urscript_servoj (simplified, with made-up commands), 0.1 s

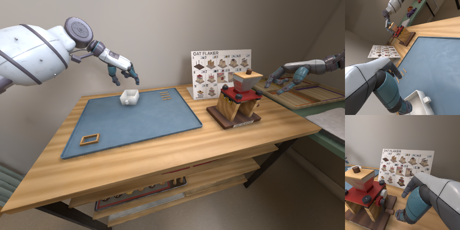R joints 117 81 -70 80 124 -67 -7, 736 -568 151, -7 54 -84, 98 19 5, 26, tips 21 26 153, 22 90 155, 9 54 93. L joints 124 44 -71 82 107 -71 -61, 875 167 155, 33 -2 -94, 3 100 -1, 54, tips 21 -7 153, 21 -109 155, 9 -54 92. Torso joints 281. Camera 263 -9 402, 78 -8 -62, -11 -99 0
right: servoj([2.0432, 1.4147, -1.2241, 1.3994, 2.1650, -1.1628, -0.1157])
right: rq_move(200)
right: set_thumb([0.021, 0.026, 0.153])
right: set_index([0.022, 0.090, 0.155])
right: set_middle([0.009, 0.054, 0.093])
left: servoj([2.1588, 0.7609, -1.2388, 1.4336, 1.8683, -1.2369, -1.0653])
left: rq_move(139)
left: set_thumb([0.021, -0.007, 0.153])
left: set_index([0.021, -0.109, 0.155])
left: set_middle([0.009, -0.054, 0.092])
set_torso([0.281])

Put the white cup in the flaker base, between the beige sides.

right: servoj([2.0423, 1.4141, -1.2245, 1.3975, 2.1659, -1.1631, -0.1173])
right: set_thumb([0.021, 0.025, 0.153])
left: servoj([2.1192, 0.7732, -1.2290, 1.4088, 1.8722, -1.2406, -1.1506])
left: rq_move(111)
left: set_thumb([0.021, 0.003, 0.153])
left: set_index([0.021, -0.119, 0.155])
